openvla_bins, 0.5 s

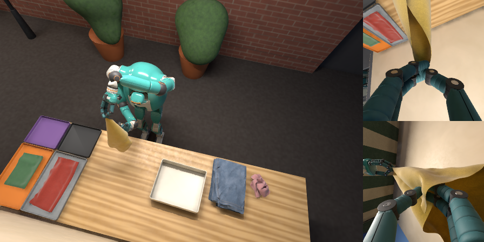R -457 70 1466, -23 17 -96, -42 87 26, 0, tips 0 -9 145, 12 8 147, -12 8 147. L -444 -30 1168, -32 91 24, 81 40 -44, 0, tips 0 0 143, 12 2 144, -12 -1 145. Base. Camera 2483, 5 -48 -87

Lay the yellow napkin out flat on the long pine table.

127 130 129 128 128 128 0 128 134 126 128 123 126 128 123 126 128 128 128 128 128 128 0 128 128 128 128 128 128 128 128 128 128 128 128
